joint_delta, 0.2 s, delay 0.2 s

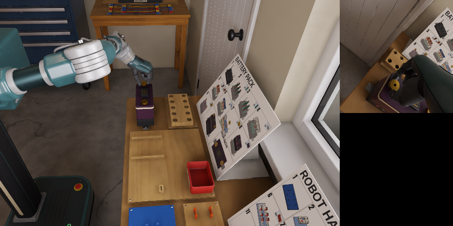R joints 106 -2 -108 92 66 -70 94, 519 196 120, 0 0 -100, 99 14 0, 10, tips 11 30 125, 18 65 126, 7 45 70, -10 42 62, -22 41 56. Torso joints 598. Camera 563 -749 758, 6 75 -65, 100 -6 2

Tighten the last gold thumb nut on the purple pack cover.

R500500500500501499500505t505496500i497505500m500500500r500500500l500500499
